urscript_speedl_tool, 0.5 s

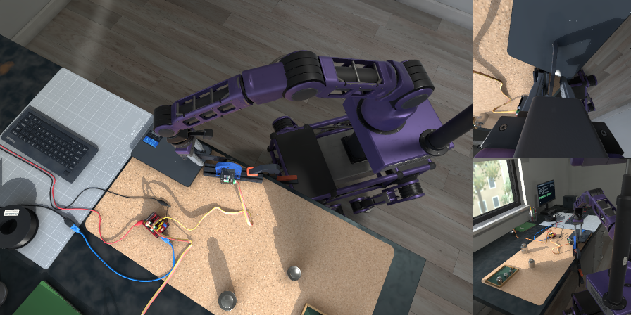R -113 963 369, 27 96 -4, 13 0 99, 32. Camera 1020, 0 93 36, 100 0 0

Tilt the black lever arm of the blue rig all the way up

speedl(in_tool([0.001, 0.004, 0.000, 0.00, 0.00, 0.00]), a=5)
rq_move(255)
